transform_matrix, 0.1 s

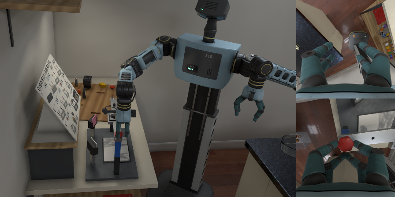R 607 -167 252, -1 0 -100, -87 -50 1, 31, tips 19 -23 130, 19 24 131, -19 4 131, -19 -7 131. L 361 301 400, 0 0 -100, 0 -100 0, 60, tips 19 38 131, 19 -38 131, -19 -37 131, -19 38 131. Base. Camera 1510 353 978, -81 -37 -46, -46 89 9
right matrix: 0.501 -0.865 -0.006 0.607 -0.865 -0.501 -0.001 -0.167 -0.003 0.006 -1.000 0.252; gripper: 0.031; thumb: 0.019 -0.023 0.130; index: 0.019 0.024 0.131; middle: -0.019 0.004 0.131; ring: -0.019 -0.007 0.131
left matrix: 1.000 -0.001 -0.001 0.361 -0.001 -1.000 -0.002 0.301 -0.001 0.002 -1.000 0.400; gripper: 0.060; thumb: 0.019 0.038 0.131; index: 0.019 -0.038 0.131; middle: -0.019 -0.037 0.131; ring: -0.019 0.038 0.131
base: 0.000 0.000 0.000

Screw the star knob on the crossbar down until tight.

right matrix: 0.310 -0.951 -0.004 0.611 -0.951 -0.310 -0.003 -0.165 0.002 0.004 -1.000 0.252; gripper: 0.016; thumb: 0.019 -0.010 0.127; index: 0.019 0.001 0.122; middle: -0.019 -0.019 0.118; ring: -0.019 0.015 0.118
left matrix: 1.000 0.000 0.000 0.361 0.000 -1.000 -0.001 0.301 0.000 0.001 -1.000 0.400; thumb: 0.019 0.039 0.131; index: 0.019 -0.037 0.131; middle: -0.019 -0.038 0.131
